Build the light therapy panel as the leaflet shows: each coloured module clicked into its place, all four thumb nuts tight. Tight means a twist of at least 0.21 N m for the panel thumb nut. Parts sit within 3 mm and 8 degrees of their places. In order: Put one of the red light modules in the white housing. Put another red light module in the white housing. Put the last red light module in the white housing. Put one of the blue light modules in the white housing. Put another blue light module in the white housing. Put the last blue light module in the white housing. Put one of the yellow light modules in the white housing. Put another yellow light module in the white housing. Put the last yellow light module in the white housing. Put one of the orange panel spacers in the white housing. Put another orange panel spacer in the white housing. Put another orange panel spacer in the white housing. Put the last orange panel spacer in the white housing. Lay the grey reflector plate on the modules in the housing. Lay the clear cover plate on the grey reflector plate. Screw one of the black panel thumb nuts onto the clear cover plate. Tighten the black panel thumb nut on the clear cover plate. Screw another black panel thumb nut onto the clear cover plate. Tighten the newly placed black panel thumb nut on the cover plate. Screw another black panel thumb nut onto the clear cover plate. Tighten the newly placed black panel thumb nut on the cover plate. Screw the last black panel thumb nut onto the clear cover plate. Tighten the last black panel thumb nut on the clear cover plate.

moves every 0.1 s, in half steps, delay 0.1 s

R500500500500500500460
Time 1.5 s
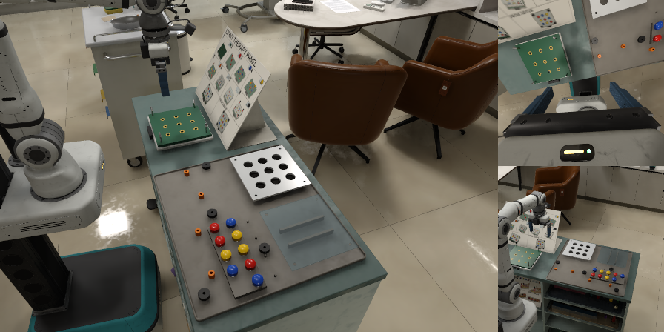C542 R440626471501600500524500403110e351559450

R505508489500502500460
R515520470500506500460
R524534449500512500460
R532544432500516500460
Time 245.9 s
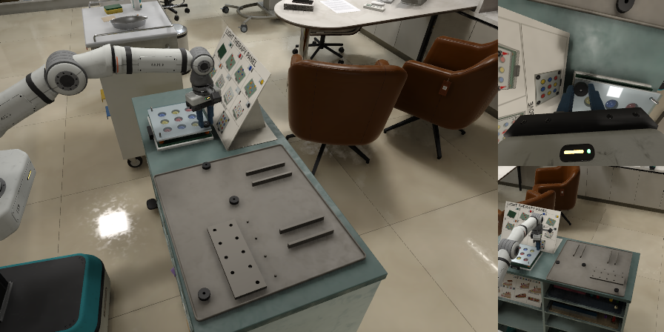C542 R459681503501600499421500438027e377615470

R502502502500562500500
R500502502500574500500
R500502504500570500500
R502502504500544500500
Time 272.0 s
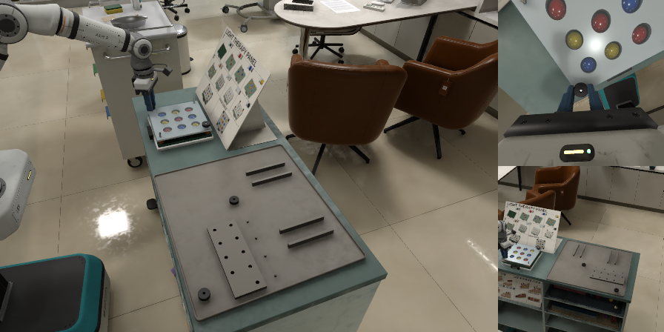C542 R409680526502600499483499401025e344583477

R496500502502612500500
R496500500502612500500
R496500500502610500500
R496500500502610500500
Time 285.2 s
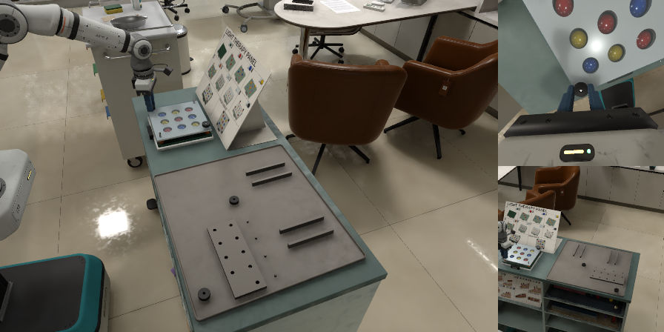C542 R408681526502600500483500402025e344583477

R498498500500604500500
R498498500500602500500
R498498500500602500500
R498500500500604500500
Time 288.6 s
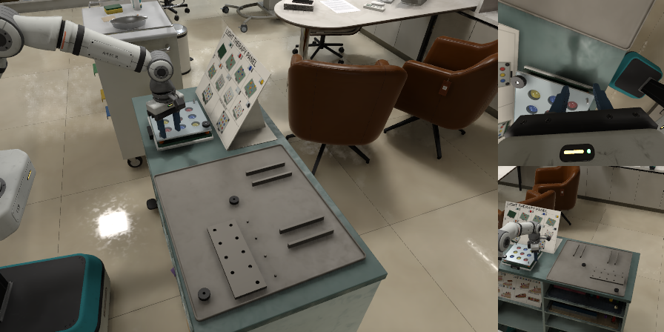C542 R434675479501600499437500423045e355583456

R545502408500436498500
R547504408500436498500
R549504406498436500500
R549504406498436500500
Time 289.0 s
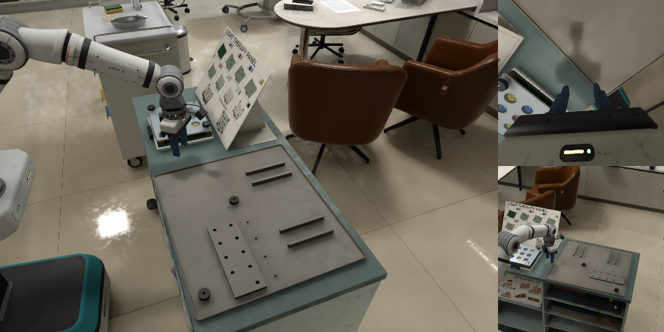C542 R446676458501600500480501402045e361587447

R551506407500434500500
R551506405500436498500
R551506401500436498500
R544504408498440500500
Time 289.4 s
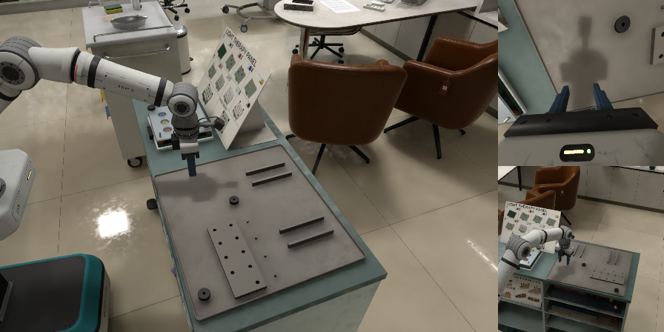C542 R459677436501600501528501404045e370595438

R537502423498448500500
R530508444500462498500
R520520463500476498500
R512522480500486500500
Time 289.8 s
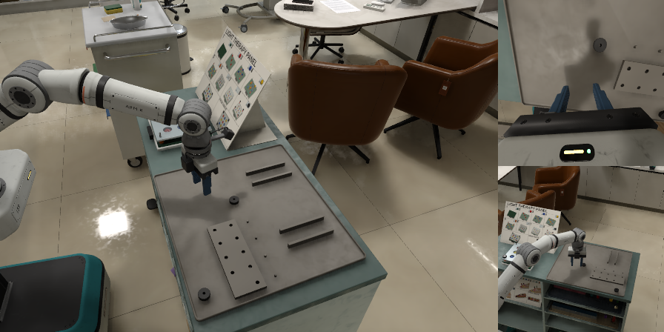C542 R469678420501600501562500422045e377605430

hold
hold
hold
hold
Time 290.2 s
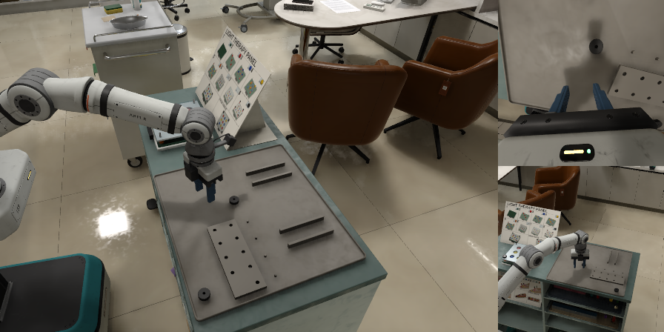C542 R471681417501600501567501426045e378608429

B501500500
B506500500
B516500500
B526500500
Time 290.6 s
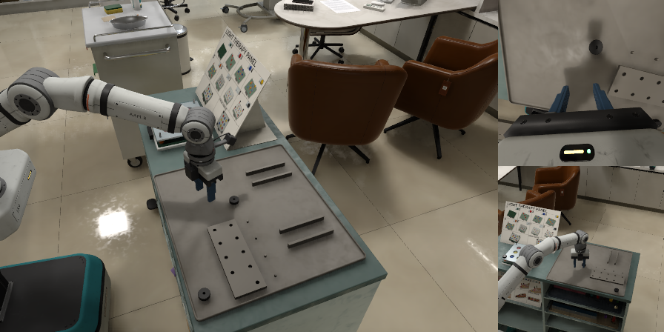C542 R472681418501600501567500426045e379608429

B531500500
B532500500
B530500500
B523500500
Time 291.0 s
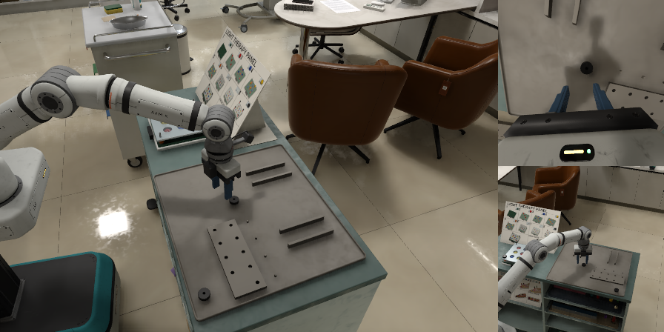C542 R484681420501600501567500426045e392608432

B512500500
hold
hold
hold
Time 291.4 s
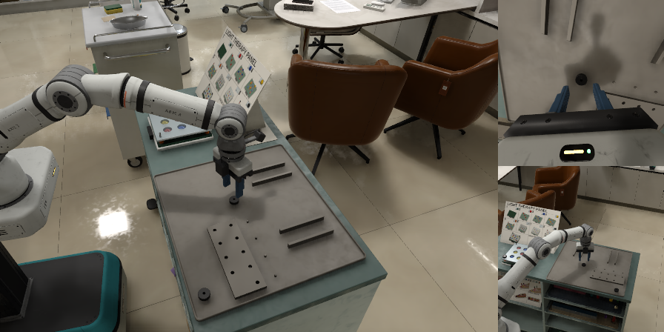C542 R490681422501600501567500426045e397608433

hold
hold
R500522500
R502546502
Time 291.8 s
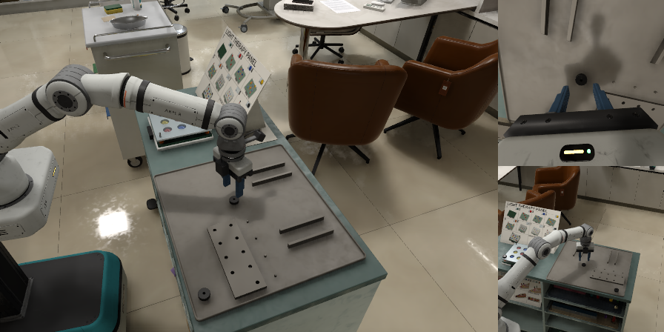C542 R490681422501600501567500426045e398608433

R502550504
R502540504
R500528502
R498518500500500500460
